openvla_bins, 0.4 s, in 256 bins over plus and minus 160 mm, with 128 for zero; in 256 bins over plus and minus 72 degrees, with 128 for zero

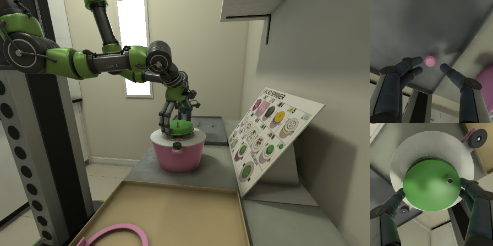R -25 5 610, 1 96 29, -67 22 -71, 101, tips 0 -59 145, 12 60 147, -12 59 146. L -7 25 849, 0 93 36, 19 36 -91, 35, tips 0 26 146, 12 -25 147, -12 -25 147. Base. Camera 336, -1 -96 -29

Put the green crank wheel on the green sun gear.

128 136 130 128 128 128 175 128 128 128 128 128 128 128 128 128 128 128 128 128 128 128 69 128 128 128 128 128 128 128 128 128 128 128 128
